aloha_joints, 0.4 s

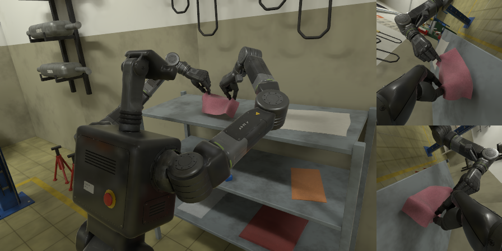R joints 124 17 -74 57 112 -76 -65, 672 -11 994, 43 8 -90, -19 98 0, 0, tips 14 35 125, 17 52 126, 6 45 63, -10 43 56, -22 42 51. L joints 110 28 -47 62 99 -84 -62, 687 134 1002, 43 -19 -88, 4 98 -19, 0, tips 14 -43 124, 16 -59 126, 7 -45 63, -10 -43 56, -22 -42 52. Torso joints 99. Camera -315 -587 1289, 71 61 -34, 62 -78 -9
[1.927, 0.489, -0.825, 1.077, 1.727, -1.457, -1.089, 0.00, 0.014, -0.043, 0.124, 0.016, -0.059, 0.126, 0.007, -0.045, 0.063, -0.010, -0.043, 0.056, -0.022, -0.042, 0.052, 2.163, 0.291, -1.291, 0.992, 1.951, -1.319, -1.129, 0.00, 0.014, 0.035, 0.125, 0.017, 0.052, 0.126, 0.006, 0.045, 0.063, -0.010, 0.043, 0.056, -0.022, 0.042, 0.051, 0.099]

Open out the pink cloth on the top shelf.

[1.901, 0.510, -0.801, 1.085, 1.757, -1.437, -1.097, 0.00, 0.016, -0.047, 0.123, 0.017, -0.052, 0.124, 0.007, -0.044, 0.066, -0.010, -0.041, 0.060, -0.021, -0.040, 0.054, 2.164, 0.292, -1.290, 0.991, 1.951, -1.321, -1.130, 0.00, 0.017, 0.056, 0.117, 0.020, 0.033, 0.118, 0.006, 0.045, 0.063, -0.010, 0.043, 0.056, -0.022, 0.042, 0.051, 0.099]
